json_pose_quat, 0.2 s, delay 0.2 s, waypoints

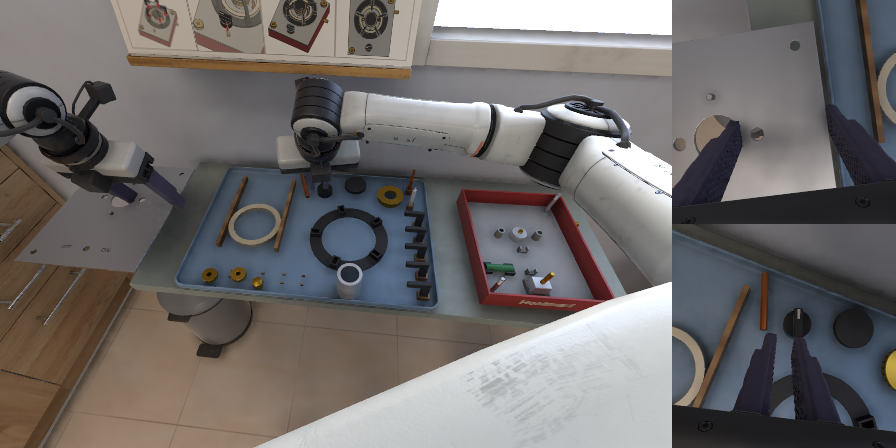R 580 -147 80, 43 -10 -90, -22 -98 0, 16. L 632 169 89, 28 -13 -95, -43 -90 0, 81. Base. Head -20 52. Camera 141 -25 518, 58 -21 -79, -34 -94 0
{"right": {"position": [0.580, -0.147, 0.080], "rotation": [0.025, 0.968, -0.108, 0.226], "gripper": 0.016}, "left": {"position": [0.632, 0.169, 0.089], "rotation": [0.035, 0.963, -0.220, 0.152], "gripper": 0.081}, "base": [0.000, 0.000, 0.000], "head": [-0.350, 0.906]}

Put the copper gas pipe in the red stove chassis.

{"right": {"position": [0.620, -0.135, 0.062], "rotation": [0.018, 0.965, -0.072, 0.250]}, "left": {"position": [0.632, 0.169, 0.091], "rotation": [0.035, 0.963, -0.220, 0.153], "gripper": 0.071}, "head": [-0.349, 0.904]}
